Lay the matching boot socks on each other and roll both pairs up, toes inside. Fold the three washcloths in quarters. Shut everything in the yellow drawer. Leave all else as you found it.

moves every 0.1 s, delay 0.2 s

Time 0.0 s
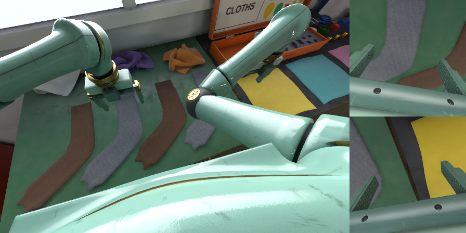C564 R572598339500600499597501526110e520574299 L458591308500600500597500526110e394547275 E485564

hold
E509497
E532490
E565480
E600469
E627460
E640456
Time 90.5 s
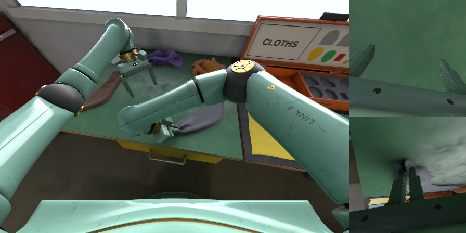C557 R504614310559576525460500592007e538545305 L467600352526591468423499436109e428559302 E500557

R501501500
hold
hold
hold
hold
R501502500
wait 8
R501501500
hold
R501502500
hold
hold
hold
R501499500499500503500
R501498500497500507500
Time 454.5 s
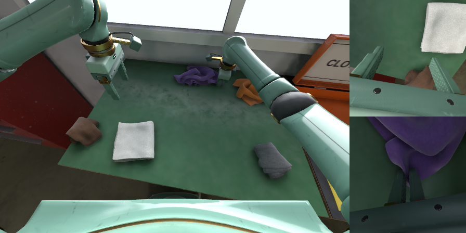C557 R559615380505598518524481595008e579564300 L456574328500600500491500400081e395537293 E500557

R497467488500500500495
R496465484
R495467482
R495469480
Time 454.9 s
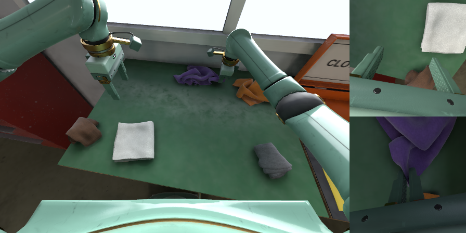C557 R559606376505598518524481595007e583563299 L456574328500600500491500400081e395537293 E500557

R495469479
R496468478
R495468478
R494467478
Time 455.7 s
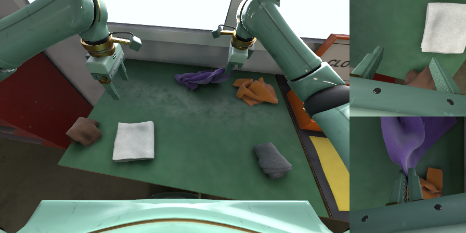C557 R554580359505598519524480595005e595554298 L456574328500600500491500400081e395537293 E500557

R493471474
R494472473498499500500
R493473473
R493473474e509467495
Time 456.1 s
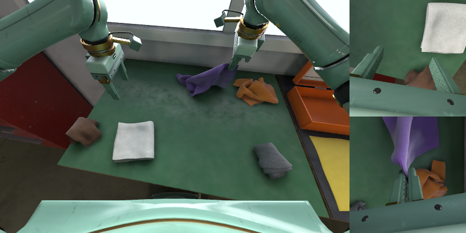C557 R552568349505598519524480595005e602541297 L456574328500600500491500400081e395537293 E500557

R492472473499500501500e508465494
R492471472
R491471472
R492471474499499500500e504466492
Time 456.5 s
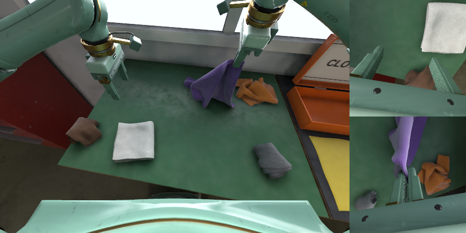C557 R549557339505598518523481595005e606529296 L455574328500600500491500400081e395537293 E500557

R494472474e503467491
R494473473e501469491
R494473473
R494478478
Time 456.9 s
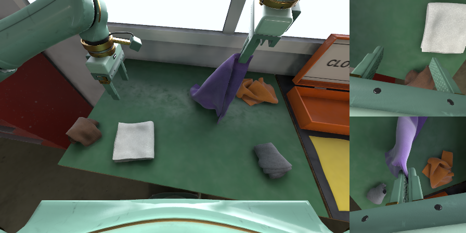C557 R546546328504598517522482596005e607515293 L456574328500600500491500400081e395537293 E500557

R495485485499499501500e500481492
R497492492e501486493
R499497497499500500500e500493497
R500499499
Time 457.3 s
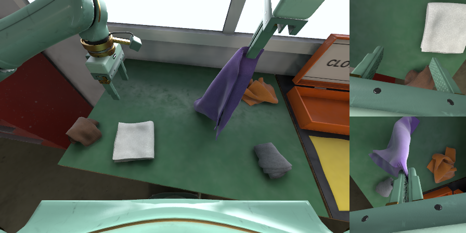C557 R544537319504598517522483596005e608505289 L456574328500600500491500400081e395537293 E500557

hold
hold
hold
hold
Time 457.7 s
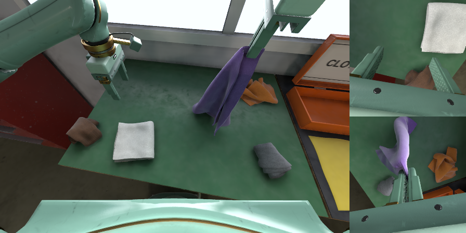C557 R544537318504599516522483596005e607504288 L456574328500600500491500400081e395537293 E500557

hold
hold
hold
hold
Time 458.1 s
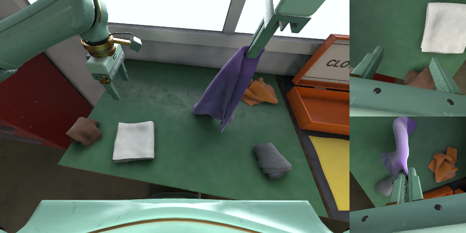C557 R544537318504599516522483596005e607504288 L456574328500600500491500400081e395537293 E500557

hold
hold
hold
hold
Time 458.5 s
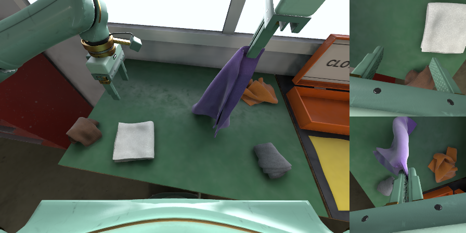C557 R544537318504599516522483596005e607504288 L456574328500600500491500400081e395537293 E500557

hold
hold
hold
hold
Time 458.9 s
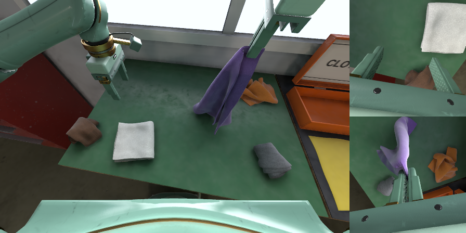C557 R544537318504599516522483596005e607504288 L456574328500600500491500400081e395537293 E500557

hold
hold
hold
hold
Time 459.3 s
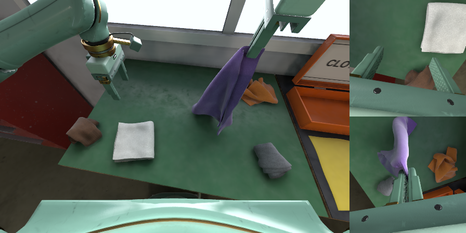C557 R544537318504599516522483596005e607504288 L456574328500600500491500400081e395537293 E500557

hold
hold
hold
hold
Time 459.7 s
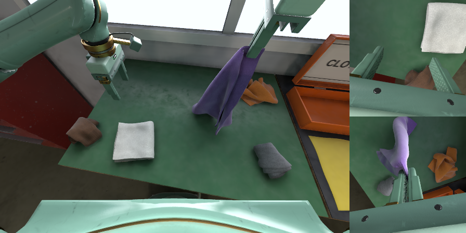C557 R544537318504599516522483596005e607504288 L456574328500600500491500400081e395537293 E500557

hold
hold
hold
hold
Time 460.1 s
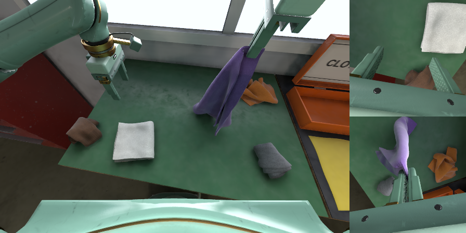C557 R544537318504599516522483596005e607504288 L456574328500600500491500400081e395537293 E500557

hold
hold
hold
hold
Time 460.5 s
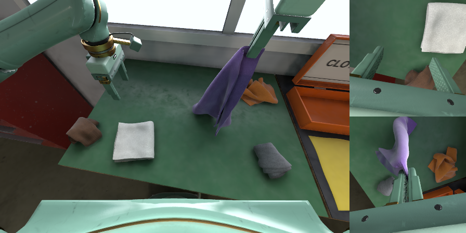C557 R544537318504599516522483596005e607504288 L456574328500600500491500400081e395537293 E500557

hold
hold
hold
hold
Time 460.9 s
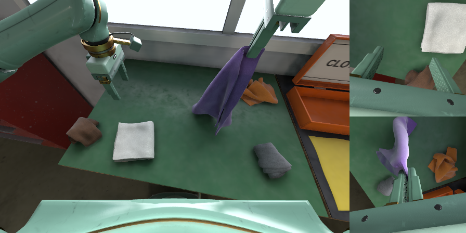C557 R544537318504599516522483596005e607504288 L456574328500600500491500400081e395537293 E500557

hold
hold
hold
hold
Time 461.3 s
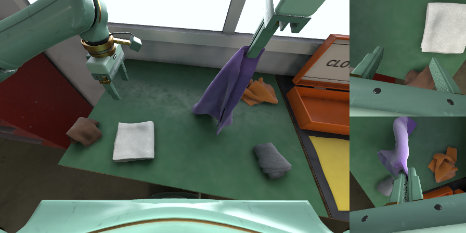C557 R544537318504599516522483596005e607504288 L456574328500600500491500400081e395537293 E500557

L501500499500500499503
R500500499500503501500 L506501498500500497500
R500500500500506501500 L511503496500500494492
R500499500500509501500 L518505493499499489500
R500499499499512502500 L521506491499499486490
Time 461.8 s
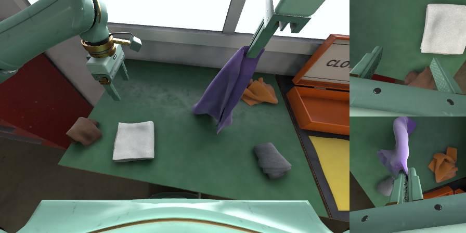C557 R544537318504599516524484596005e608504288 L456574328501600500491500400084e395538293 E500557

R500500499499513502500 L524507491499500485500
R500500499500513502500 L525507491499500485497
R500499499500513502500 L525507491499499485500
R500499499500513503500 L525507491499499485497
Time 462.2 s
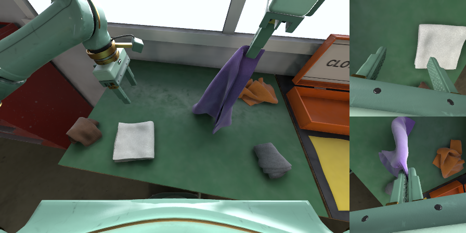C557 R544537318504599514539485591005e608502287 L465577325519598499492501400073e395545292 E500557

R500499499499513503500 L525507491499499485500e503529493
R500500499499513502500 L525507491499499485497e504530492
R500500499499514502500 L525507491499500485500e505529490
R500499499500513502500 L524506492500500485497
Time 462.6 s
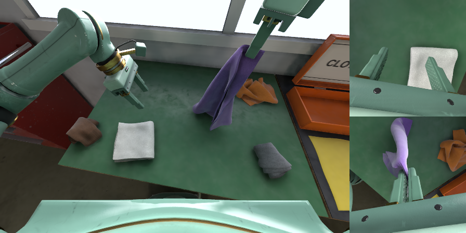C557 R544537318503599513556487582005e608500286 L476580322539592498493501400067e395555289 E500557

R500499499500513502500 L524506491500499485500
R500500499500513502500 L524507491499499485497
R500499500500513502500 L524506491499499485500
R500499499499513502500 L524505491499499485497
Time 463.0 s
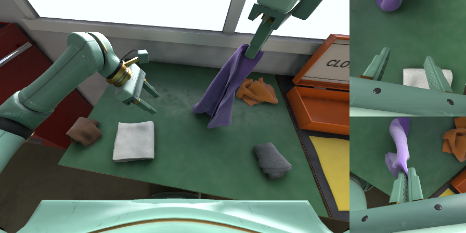C557 R543537318503599512571490570005e608498285 L486583318558581498494501400061e398567285 E500557

R500499499499513502500 L524505491499499485500
R500500499500513502500 L523506491499500485497
R500499500500513502500 L523505491499500485500
R500499499500513502500 L522505491499499486500e515529479
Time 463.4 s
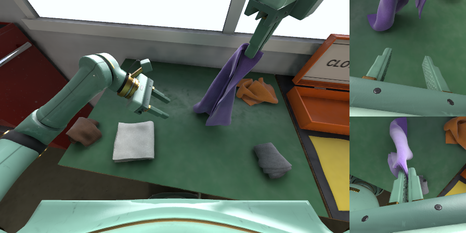C557 R543537318502599510583492555004e607496284 L496586315574567497495501400055e401578279 E500557

R500499499500511502500 L518504493500499488500
R500499499500507501500 L512503495500499492500
L506502497500500496500
R499499499500501500500 L502501498500500498503
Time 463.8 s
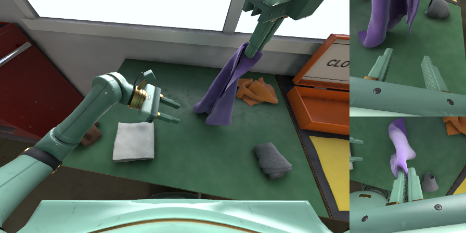C557 R543537318501599510592495540004e608495283 L505588311586551497496501400052e407589271 E500557

hold
R500500500 L500499500500500500495
L500499500
hold
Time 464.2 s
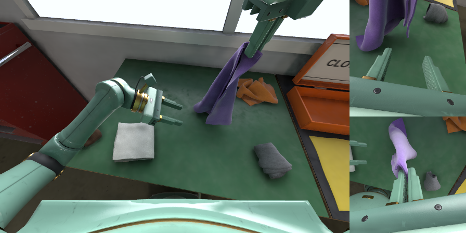C557 R543537318501600510593495537004e607494283 L507588311588547497496501400055e408591269 E500557

R500499499
hold
hold
hold
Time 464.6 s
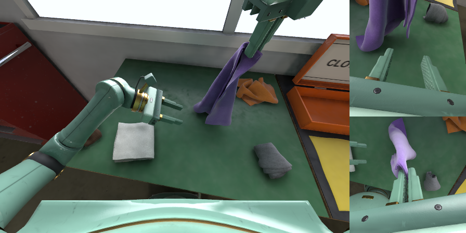C557 R543537318501600510593495537004e607494283 L507588311588547497496501400050e408591269 E500557

hold
hold
hold
hold
L506501501500500500496
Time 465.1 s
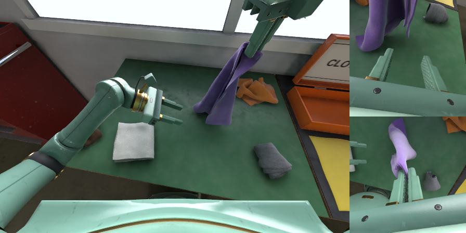C557 R543537318501600510593495537004e607494283 L507588311588547497496501400050e408591269 E500557

L514503503500500501487
L521505505
L526506507500500501491
L528506508500499502500
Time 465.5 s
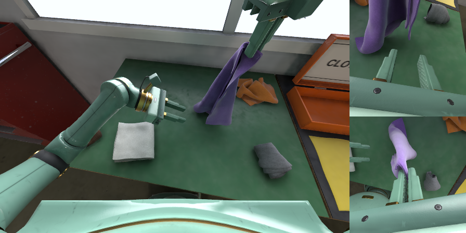C557 R543537318501600510593495537004e607494283 L511589312588548497496501400037e411591270 E500557

L528506508500499502496
L522504506
L515503504
hold
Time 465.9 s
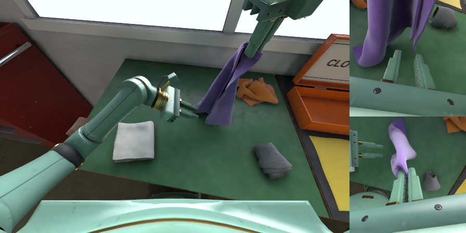C557 R543537318501600510593495537004e607494283 L522592315587550497496500400024e421592275 E500557

L502500500
hold
hold
L502497501
L504495503
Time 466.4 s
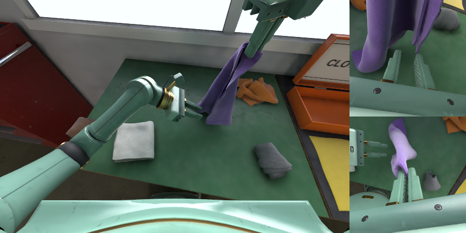C557 R543537318501600510593495537004e607494283 L525593316587550497497500400024e424592277 E500557

L506493504501500501500e508498505
L507493504
L509494503
L511496501500500500503
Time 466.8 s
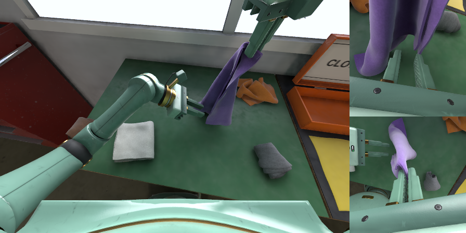C557 R543537318501600510593495537004e607494283 L527591317586551498497501400024e426592278 E500557

L511499497
L509500494500500500509
L506500490
L503500488500500500503
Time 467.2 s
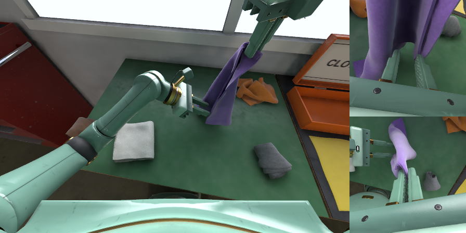C557 R543537318501600510593495537004e607494283 L531590317586551497497501400033e430591280 E500557

L502500490
L501500493
L500500496
hold
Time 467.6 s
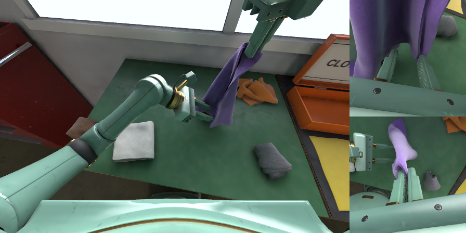C557 R543537318501600510593495537004e607494283 L533590314586551498497501400036e430592279 E500557

L500500499
hold
hold
hold
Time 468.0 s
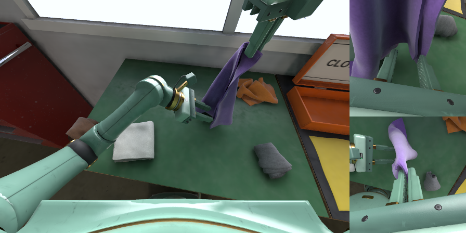C557 R543537318501600510593495537004e607494283 L533590313586551497497501400036e430592278 E500557

hold
L502498499
L505496499
L508495498
L510496498499501499503
L512497498499501499503
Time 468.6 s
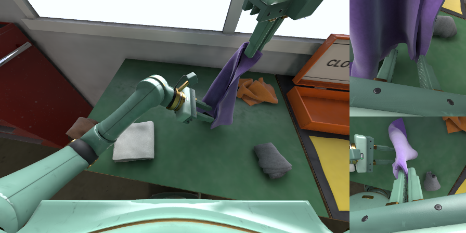C557 R543537318501600510593495537004e607494283 L534589313586551497497501400036e431592279 E500557

L512497499500500500497
L512498499
L512499499
L509500499500500500506
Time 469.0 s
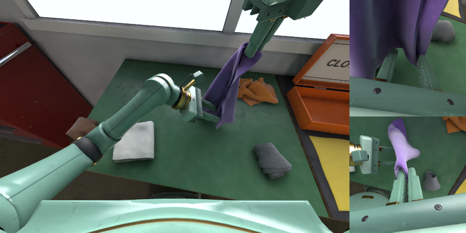C557 R543537318501600510593495537004e607494283 L539588312586550496496500400036e435591280 E500557

L506500499
L503500499
hold
hold
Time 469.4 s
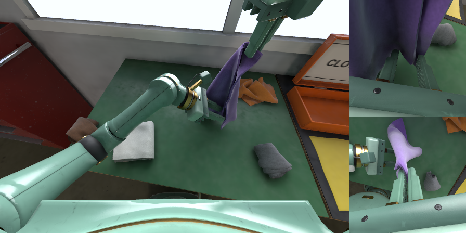C557 R543537318501600510593495537004e607494283 L542588312586550496496500400032e438591281 E500557

hold
hold
Le493494506
Le482483517
Le476474524
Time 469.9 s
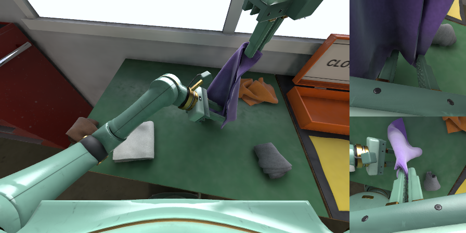C557 R543537318501600510593495537004e607494283 L543588312586550496496500400032e438591281 E500557

Le477469525
Le480467524
Le483465523
Le487469518
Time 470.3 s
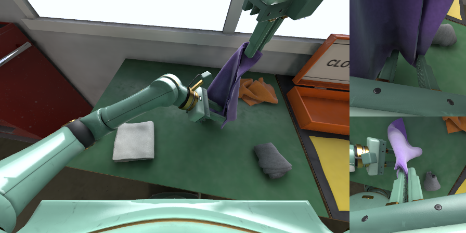C557 R543537318501600510593495537004e607494283 L543588312586550497496500400032e431582289 E500557

hold
hold
hold
hold
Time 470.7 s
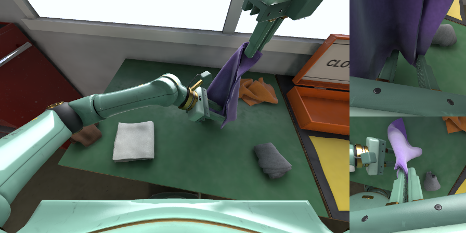C557 R543537318501600510593495537004e607494283 L543588312586550497496500400032e425571296 E500557

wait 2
L501500499500496500500
L501500499500491500500
L501500498500487500500
L502500498500484500500
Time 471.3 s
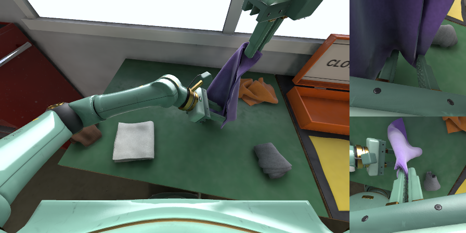C557 R543537318501600510593495537004e607494283 L543589312586550500500500400032e425571296 E500557

L503500499501482500500
L502499500501482500500
L501498500500485500500
L501498499500490500500
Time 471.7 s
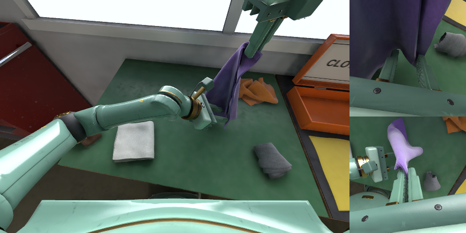C557 R543537318501600510593495537004e607494283 L544589312584550520523501403032e427577292 E500557

L500499500500494500500
hold
hold
L500500499
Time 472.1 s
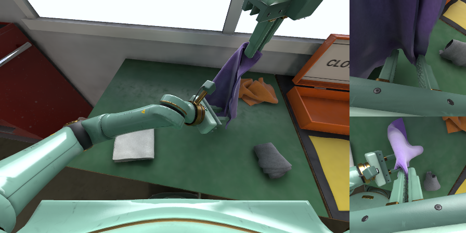C557 R543537318501600510593495537004e607494283 L544588312581551531535500406032e431582289 E500557

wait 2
L500500500500496500500
L501500501500492500500
L501500502501487500500
L501500503501484500500
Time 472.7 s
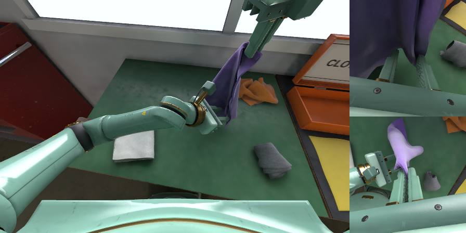C557 R543537318501600510593495537004e607494283 L544589312579551534539500408032e431583288 E500557

L500500503500482500500
L499500503500483500500
L499499502500486500500
L500499501500490500500
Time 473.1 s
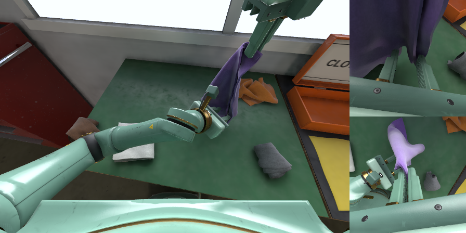C557 R543537318501600510593495537004e607494283 L544589313570551550558500419032e438590283 E500557

L500499500501494500500
hold
hold
hold
